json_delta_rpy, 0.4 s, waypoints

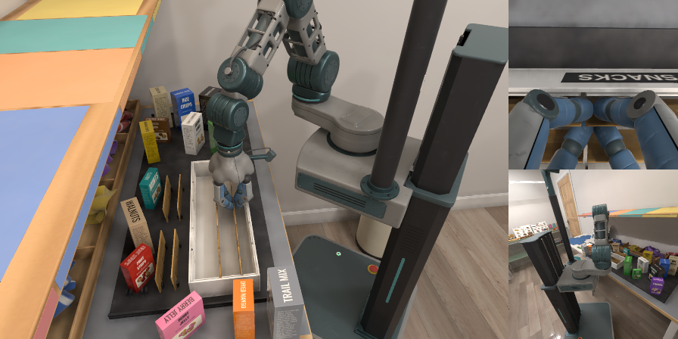R 260 319 60, -1 1 -100, 9 100 0, 8, tips 0 -13 157, 13 0 158, 0 14 158, -14 0 158. Base. Camera -158 868 704, 42 -66 -62, -85 -53 -1

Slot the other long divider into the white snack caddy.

{"arm": {"position": {"x": 0.6, "y": -0.6, "z": 23.4}, "grip": 0.17, "thumb": {"thumb_x": 0.0, "thumb_y": -10.5, "thumb_z": 0.0}, "index": {"index_x": 10.5, "index_y": 0.0, "index_z": -1.2}, "middle": {"middle_x": 0.0, "middle_y": 9.5, "middle_z": -1.0}, "ring": {"ring_x": -9.5, "ring_y": 0.0, "ring_z": -1.0}}, "base": {"forward": -0.1, "left": 0.0, "turn_left": 0.0}}
